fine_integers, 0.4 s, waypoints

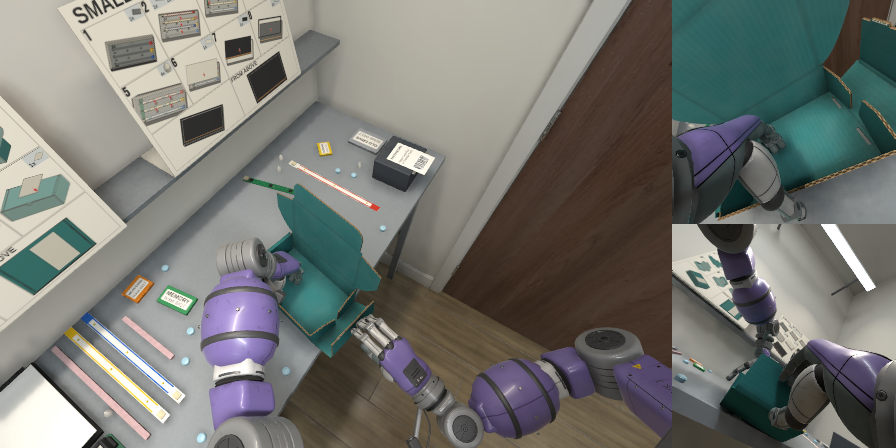R 460 58 918, 83 31 -46, 43 17 89, 41, tips 15 19 124, 21 74 125, 4 76 126, -13 76 122. L 637 171 879, -13 23 -96, -51 82 27, 80, tips 15 2 124, 21 -94 125, 5 -93 125, -12 -95 121. Base. Camera 305 187 1620, 51 -23 -83, -40 -92 0
46024,5817,91772,12899,18774,11325,4131,1461,1883,12391,2089,7438,12493,402,7591,12571,-1301,7613,12200,63711,17099,87909,8323,-29333,-4048,8002,1489,172,12405,2126,-9362,12489,499,-9298,12504,-1230,-9471,12136,0,0,0

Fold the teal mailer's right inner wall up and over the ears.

51192,7754,93174,13017,18744,11375,4179,1471,1872,12393,2082,7527,12510,402,7496,12573,-1213,7581,12138,63109,17469,86075,8091,-29020,-4880,8233,1512,-24,12438,2380,-9530,12583,347,-9926,12598,-1226,-9492,12135,40,-9,1
